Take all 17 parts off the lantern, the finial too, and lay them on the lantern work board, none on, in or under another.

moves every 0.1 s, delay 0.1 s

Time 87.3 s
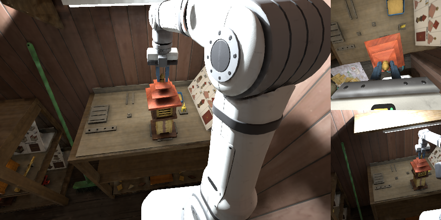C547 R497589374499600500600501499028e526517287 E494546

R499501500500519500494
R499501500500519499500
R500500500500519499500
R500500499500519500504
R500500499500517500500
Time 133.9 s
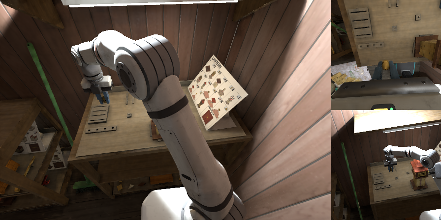C547 R428618371501600500599499512018e491534306 E494546

R484540517
R487541519
R488543520
R489543521
R490543519
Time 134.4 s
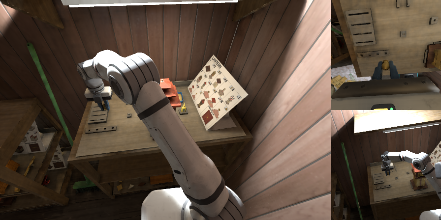C547 R421639380501600499599499512018e482547317 E494546

R491543516
R493544512
R496544509
R498542505
R499537501
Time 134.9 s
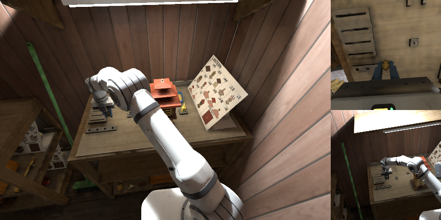C547 R417662387501600499599499512018e475562326 E494546

R499529499
R500520498
R500510499
hold
R500499500
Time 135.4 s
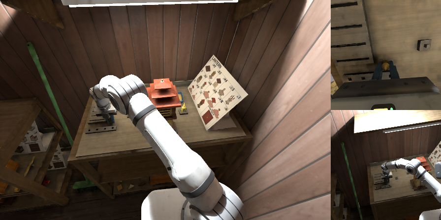C547 R417673387500600500599500512018e472569328 E494546

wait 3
R500500500
R501502500
R501503499
R500503499
R499503500
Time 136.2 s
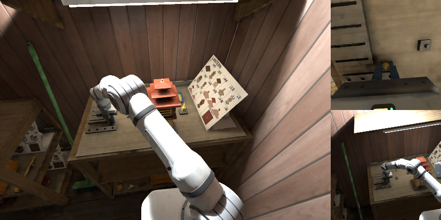C547 R417674387500600500599500512018e472569328 E494546

R500504500
R501504500
R501503500
R500503500
R500504500
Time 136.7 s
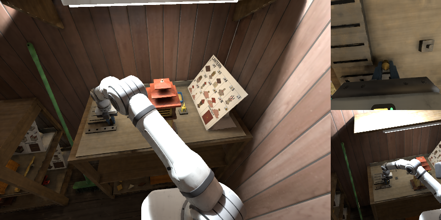C547 R417676387500600500599500512018e472570329 E494546

R500504499
R500500500
hold
hold
hold
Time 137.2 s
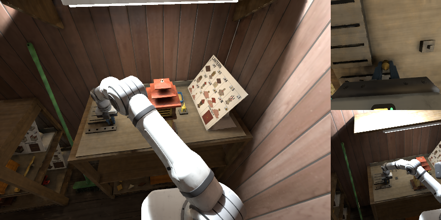C547 R417676387500600500599500512018e472570329 E494546

hold
hold
R500500499500500500515
R500500499500500500514
hold
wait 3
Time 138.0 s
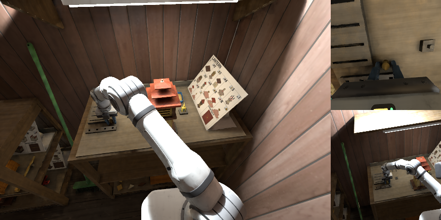C547 R417676387500600500599500512032e472570329 E494546

R500494500
R500488500
R500480500
R500477500
R500474500
R500475499
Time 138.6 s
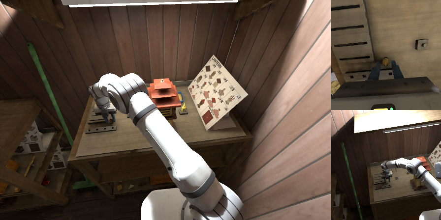C547 R417669387500600500599500512032e473567328 E494546

R500480499
R500488500
R500494501
hold
hold
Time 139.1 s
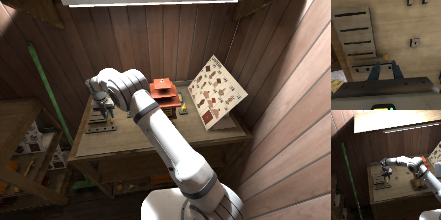C547 R417661387500600500599500512032e474563326 E494546

hold
R502491496
R504480493
R506467488
R508460486500500500506
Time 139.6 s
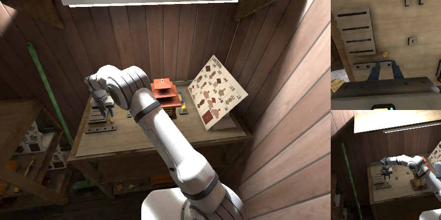C547 R418656385500600500599500512032e476560324 E494546

R509456485
R511456484500500500515
R512458484
R513458485500500499525
R514457484
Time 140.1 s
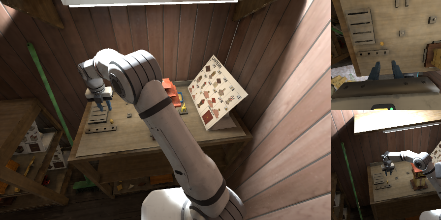C547 R423634377500600500599500512032e483545315 E494546

R515457484499500500534
R517459485
R519462488500500500522
R523465491
R526466493500500499507
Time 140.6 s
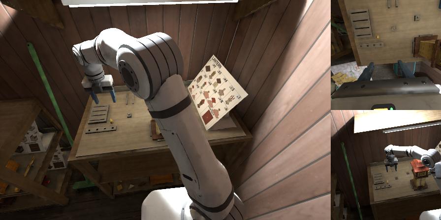C547 R432614370500600500599500512072e493533305 E494546

R531468496
R534471500499500500503
R537473502
R538474503500500500503
R538474503
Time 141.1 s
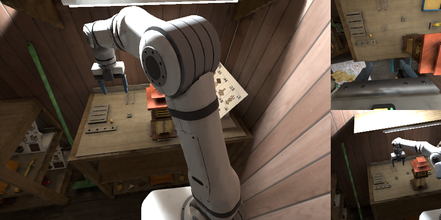C547 R449598369500600500599500512081e504525298 E494546

R539474503500500499503
R540474504
R540476504
R541480504
R542485504
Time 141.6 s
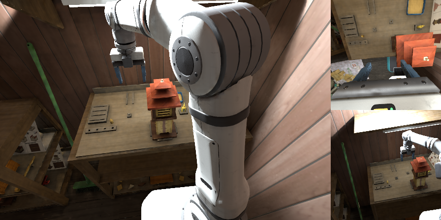C547 R469585371500600500599500512084e515520292 E494546

R543492506
R543497507500500500505
R540501507
R535502505
R527503504501501499497
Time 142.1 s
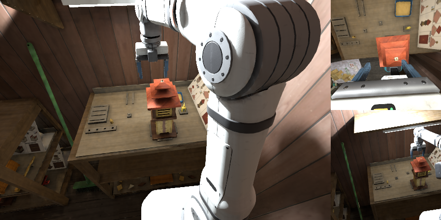C547 R490583374500600500599500512089e523518288 E494546

R519503503
R510501502
hold
hold
hold
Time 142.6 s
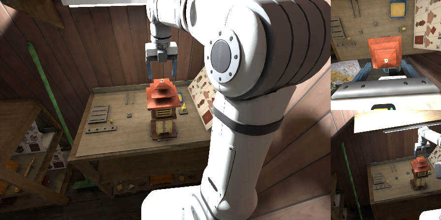C547 R497584375500600501599500511086e525517286 E494546

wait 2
R500506500
R500512499500500500494
R500518500
R500520501500500500493
R500518501
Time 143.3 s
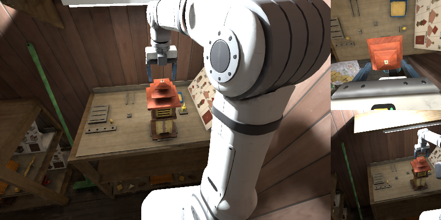C547 R497588375501600501599499511085e525517287 E494546

R501512500
R501506500
hold
R500500500
hold
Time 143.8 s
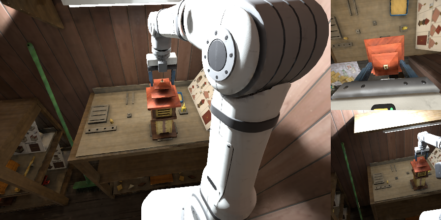C547 R497594375501600501599499511079e525518288 E494546

R500499499500499500496
hold
R500500500500500500496
R500500500500500500496
hold
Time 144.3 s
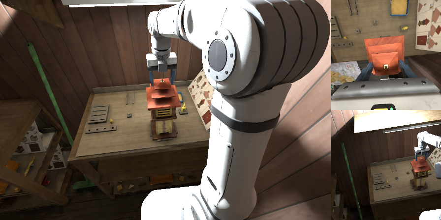C547 R497593375501600501599499512071e525517288 E494546

R500500500500500500496
hold
R500500500500500500496
hold
R500500500500500500496
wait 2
R500498500
R500496500
R501494500
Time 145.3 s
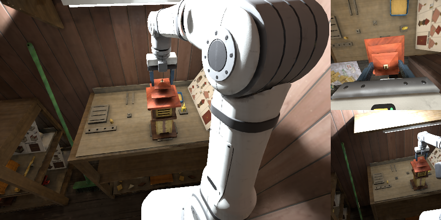C547 R497593375501600500599499512069e525517288 E494546

R501494500
R500494500
R500493500
R500493500
R500494500
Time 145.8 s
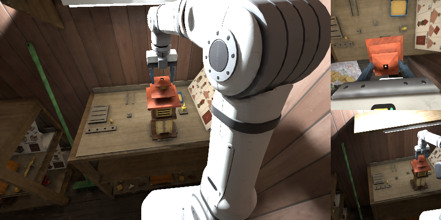C547 R497590375501600501599499512069e525517287 E494546

R500494500
R500494500
R500494500
R500496500
hold
